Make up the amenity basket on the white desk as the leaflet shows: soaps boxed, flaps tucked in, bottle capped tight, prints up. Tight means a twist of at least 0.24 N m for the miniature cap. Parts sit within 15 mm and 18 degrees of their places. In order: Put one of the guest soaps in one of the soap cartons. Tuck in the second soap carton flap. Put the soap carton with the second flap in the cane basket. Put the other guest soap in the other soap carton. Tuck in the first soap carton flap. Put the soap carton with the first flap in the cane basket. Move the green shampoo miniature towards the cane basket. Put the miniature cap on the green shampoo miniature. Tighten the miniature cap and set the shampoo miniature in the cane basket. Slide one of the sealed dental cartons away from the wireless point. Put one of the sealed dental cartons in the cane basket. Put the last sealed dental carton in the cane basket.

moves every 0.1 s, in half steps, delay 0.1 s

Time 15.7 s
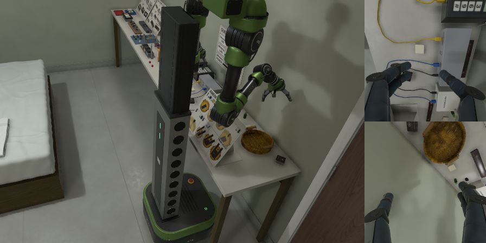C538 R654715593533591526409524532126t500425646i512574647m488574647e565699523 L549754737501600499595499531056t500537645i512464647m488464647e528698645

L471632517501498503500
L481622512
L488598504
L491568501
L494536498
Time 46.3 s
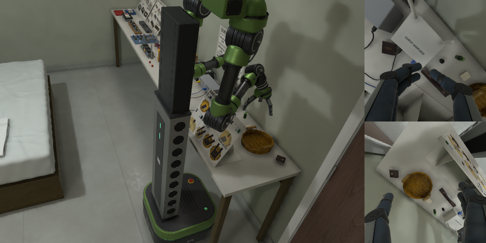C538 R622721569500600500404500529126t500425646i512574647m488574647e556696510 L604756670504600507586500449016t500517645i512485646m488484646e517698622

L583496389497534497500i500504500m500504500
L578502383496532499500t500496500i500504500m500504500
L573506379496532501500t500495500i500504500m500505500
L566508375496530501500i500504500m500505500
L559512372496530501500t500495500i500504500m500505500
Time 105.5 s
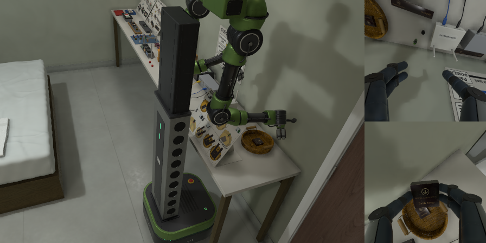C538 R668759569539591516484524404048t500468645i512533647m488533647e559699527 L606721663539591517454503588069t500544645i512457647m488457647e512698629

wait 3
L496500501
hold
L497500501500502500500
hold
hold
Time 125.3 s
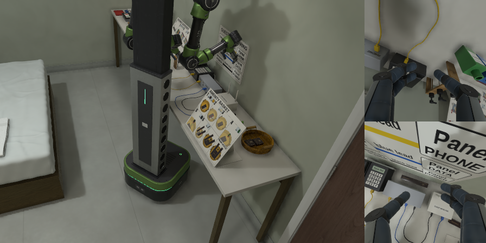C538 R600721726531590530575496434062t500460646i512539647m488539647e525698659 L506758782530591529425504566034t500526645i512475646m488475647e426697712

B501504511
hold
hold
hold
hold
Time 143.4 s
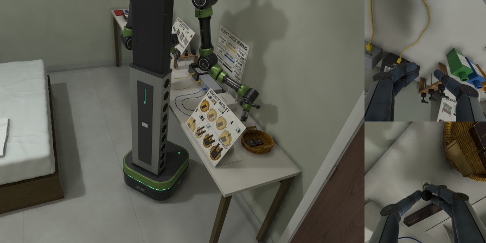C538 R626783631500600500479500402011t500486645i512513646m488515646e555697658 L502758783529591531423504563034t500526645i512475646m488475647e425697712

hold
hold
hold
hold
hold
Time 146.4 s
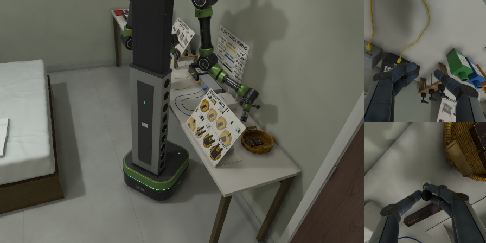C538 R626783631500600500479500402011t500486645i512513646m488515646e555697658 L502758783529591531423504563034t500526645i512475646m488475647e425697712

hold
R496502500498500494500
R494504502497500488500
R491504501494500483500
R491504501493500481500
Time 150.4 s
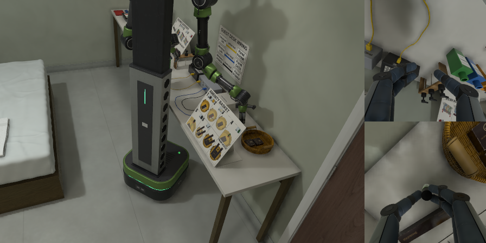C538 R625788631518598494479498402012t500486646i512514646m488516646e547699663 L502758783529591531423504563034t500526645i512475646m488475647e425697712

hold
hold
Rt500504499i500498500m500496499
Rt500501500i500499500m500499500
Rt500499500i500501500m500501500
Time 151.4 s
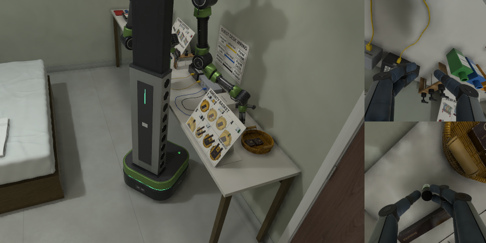C538 R625788631518598494479498402022t500481646i512519646m488520647e547699663 L502758783529591531423504563034t500526645i512475646m488475647e425697712

hold
hold
R500498500501500502500
R501498497504500509500
R501498497507500519500
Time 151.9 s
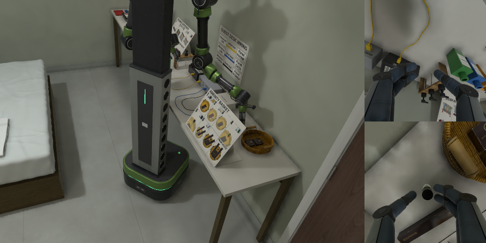C538 R625788631517598494479498402034t500473646i512525646m488525647e548699662 L502758783529591531423504563034t500526645i512475646m488475647e425697712

R502496496510500527500
R501498497510494530500
R501496497504456521500
R499498498500412512500
R497498499500378504500
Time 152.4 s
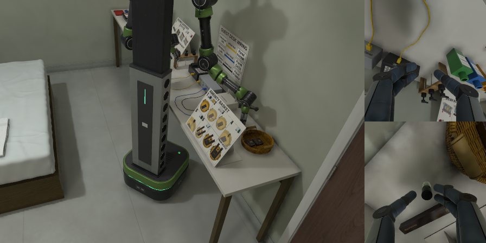C538 R625788630501600500492500400034t500473646i512525646m488525647e559696656 L502758783529591531423504563034t500526645i512475646m488475647e425697712

R497498499501364502500
R496496500501360502500
R496496500501360502500
R496498500501360502500
R496498500499360503500
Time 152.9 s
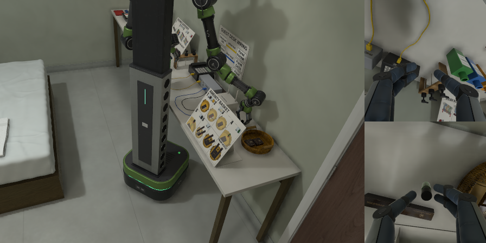C538 R625788630501600500578499437034t500473646i512525646m488525647e570693654 L502758783529591531423504563034t500526645i512475646m488475647e425697712

R497498499498360501500
R496498500498360501500
R497498499500358500500
R497496499500366500500
R497496499498404501500
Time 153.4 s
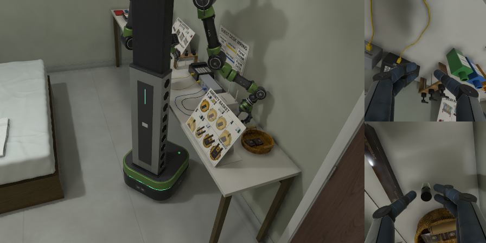C538 R625788630501600501594499533034t500473646i512525646m488525647e566695660 L502758783529591531423504563034t500526645i512475646m488475647e425697712

R496498500498448501500
R497498499
hold
hold
hold
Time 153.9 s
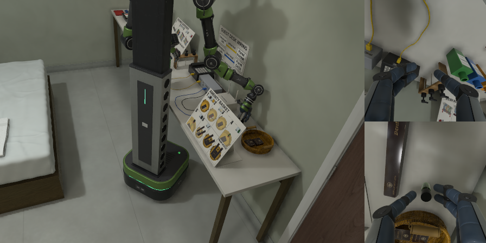C538 R625788630500600500579500562034t500473646i512525646m488525647e563696662 L502758783529591531423504563034t500526645i512475646m488475647e425697712

hold
hold
hold
hold
hold
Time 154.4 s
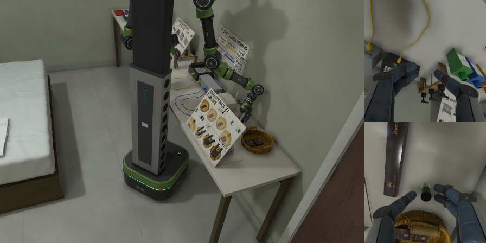C538 R625788630500600500579500561034t500473646i512525646m488525647e563696662 L502758783529591531423504563034t500526645i512475646m488475647e425697712

R500498496
R501496494
R501494494
hold
hold
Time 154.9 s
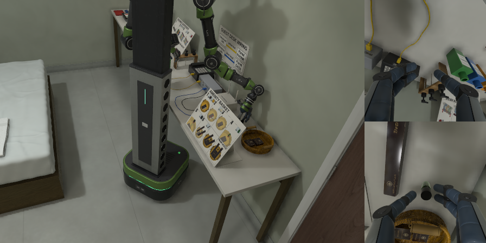C538 R625787629500600500579500561034t500473646i512525646m488525647e564696662 L502758783529591531423504563034t500526645i512475646m488475647e425697712

R497498499
Rt500507499i500495500m500495500
hold
Ri500495500m500495500
Rt500505500i500495500m500495500
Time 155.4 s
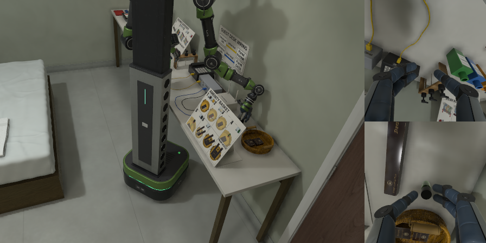C538 R625787629500600500579500561026t500478645i512521647m488522647e564696662 L502758783529591531423504563034t500526645i512475646m488475647e425697712

Rt500504500i500495500m500495500
Rt500504500i500495500m500495500
Rt500505500i500495500m500495500
Rt500502500i500495500m500495500
Rt500499500i500500499m500498500
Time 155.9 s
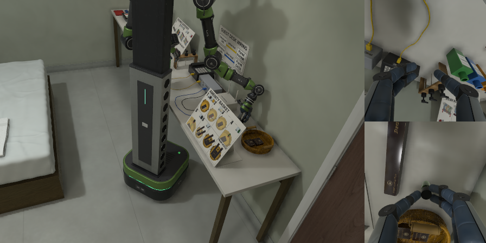C538 R625787629500600500579500561014t500484646i512515647m488515647e564696662 L502758783529591531423504563034t500526645i512475646m488475647e425697712

Rt500504499i500497499m500498499
Rt500506498m500498499
Ri500496499
Rm500496498
Ri500495498
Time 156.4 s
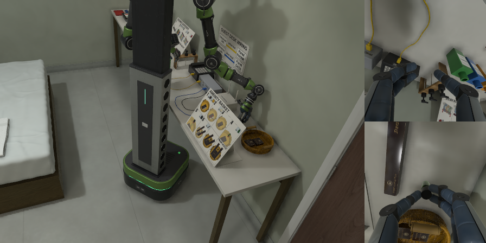C538 R625787629500600500579500561013t500485645i512515647m488514647e564696662 L502758783529591531423504563034t500526645i512475646m488475647e425697712

hold
hold
hold
hold
hold
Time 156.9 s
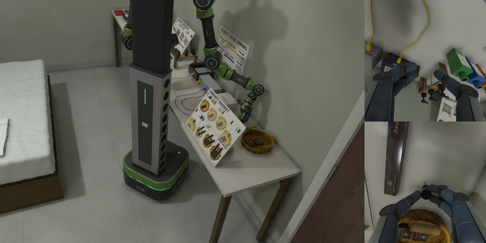C538 R625787629500600500579500561012t500485645i512515647m488514646e564696662 L502758783529591531423504563034t500526645i512475646m488475647e425697712

hold
hold
hold
hold
R497502499t500508497i500493498m500495499
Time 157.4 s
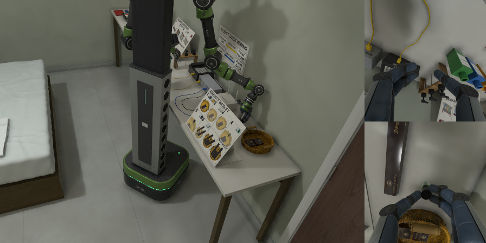C538 R625787629500600500579500561012t500485645i512515647m488514646e564696662 L502758783529591531423504563034t500526645i512475646m488475647e425697712

R497504499500508500500t500512495i500490496m500492497
R497504499500546500500t500513495i500489496m500491497
R497504502500588500500
R497502502500622500500m500491497
R498502501500636500500
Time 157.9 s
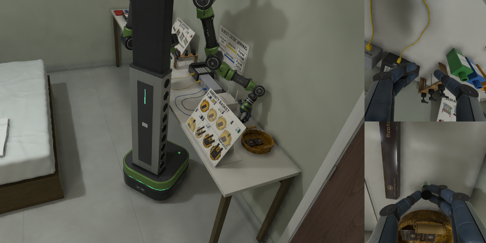C538 R625788629501600500593499536011t500486645i512514646m488513646e568694659 L502758783529591530423504563034t500526645i512475646m488475647e425697712

R498502501501640502500
R497504502503642501500
R497502502503642501500
R497502502503642501500
R497502502503642501500
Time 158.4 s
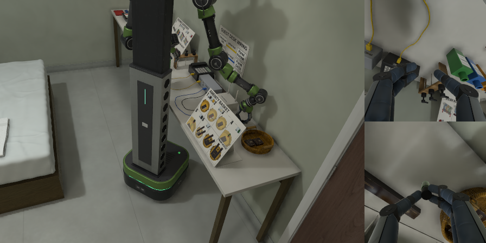C538 R626788630501600499580499441011t500486645i512514646m488513646e570693653 L502758783529591531423504563034t500526645i512475646m488475647e425697712

R497504502503644501500
R497504502503644501500
R497502502503636501500
R498494504503598501500
R498486504502554499500
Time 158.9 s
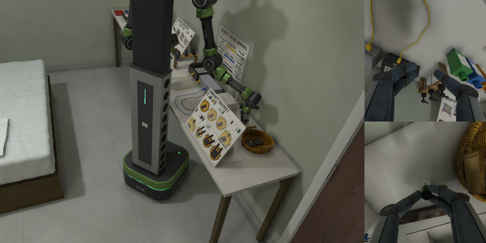C538 R626788630499600499494499400011t500486645i512514646m488513646e558696656 L502758783529591531423504563034t500526645i512475646m488475647e425697712

R497476502
R497470499
R496476500
R497486499
hold
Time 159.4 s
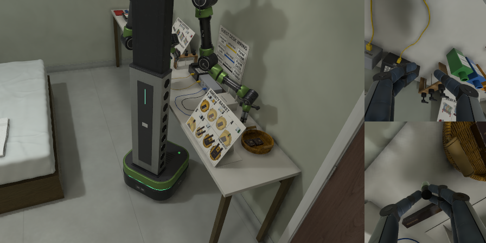C538 R626784630500600500479500402011t500486645i512515646m488513646e555697658 L502758783529591531423504563034t500526645i512475646m488475647e425697712

hold
hold
hold
hold
hold
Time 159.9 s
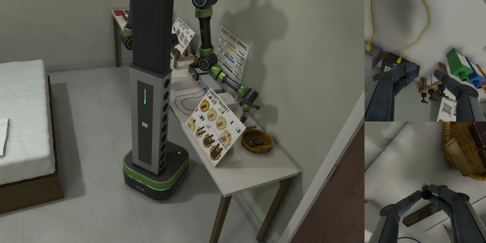C538 R626783630500600500479500402011t500486645i512515646m488513646e555697658 L502758783529591531423504563034t500526645i512475646m488475647e425697712

hold
R502476503497500495500 L501500494493486493500t500507500i500494500m500494499
R505454511489500486500 L503500491486470485500t500510500i500490500m500490499
R503432531468496468500 L508502483479452471500m500491500
R497424552450490451500 L510504482474438460500i500495500
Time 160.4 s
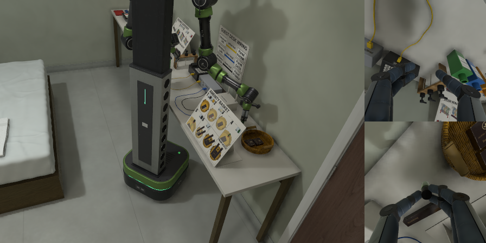C538 R627779631504600496479497402011t500486645i512515646m488513646e549699662 L503758782531590530417510555048t500533645i512468646m488468646e426697712

R487428565440466451500 L510506479467428452500
R477442567436438463500 L511506476461422451500
R472460561435414485500 L513504472456420457500
R472476556437404502500 L518504469448418464500
R473484551439402516500 L521502470444418472500
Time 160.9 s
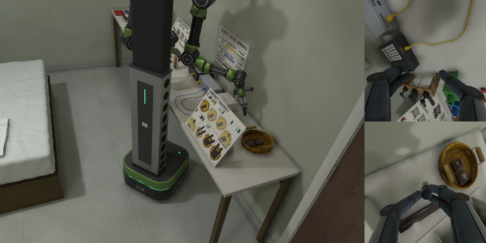C538 R624767643537586465509459409011t500486645i512515647m488513646e523698674 L506759777544585528411546500053t500536645i512465646m488465647e427698711

R474488548440402525500 L521504470441418479500
R469490548438404530500 L519504471439418482500
R466492548439406535500 L519504471439418487500
R461492547438406537500 L518504472439418490500
R462492544439408539500 L519504471438416492500
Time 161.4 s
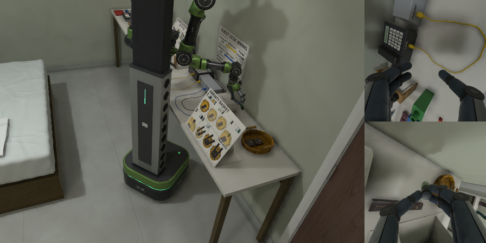C538 R619765652549577460564437456011t500486645i512515647m488513646e517697669 L510760771544588519436546438053t500536645i512465646m488465647e433698713

R462494544441408541500 L519506471438416497500
R462498544440410543500 L521506470438416500500
R460498545441410545500 L523506469438416504500
R460500545441408545500 L520508468441414507500
R457500544444408546500 L520508468441416512500
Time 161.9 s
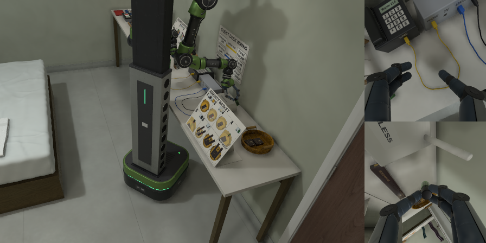C538 R610763663554575462583462541011t500486645i512515647m488513646e517696659 L515762764537593503495505400053t500536645i512465646m488465647e438699717

R455502545445406545500 L520508468441416516500
R454502546445406545500 L520508468440418522500
R452502547448406545500 L518508469439418527500
R449502547450404544500 L518506469441420533500
R449502547453402545500 L520506468443422537500
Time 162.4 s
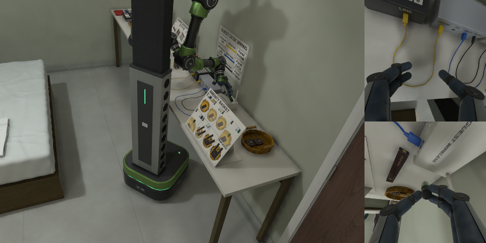C538 R601764673553579468539511591011t500486645i512515647m488513646e520695649 L519764758527595482554470421053t500536645i512465646m488465647e439699718

R449504547454400544500 L521508465444424543500
R449506547456400543500 L522508464447424546500
R448504548459398540500 L524510463451424550500
R446504549463396538500 L526512459455424553500
R444504550466394536500 L532520451461430551500
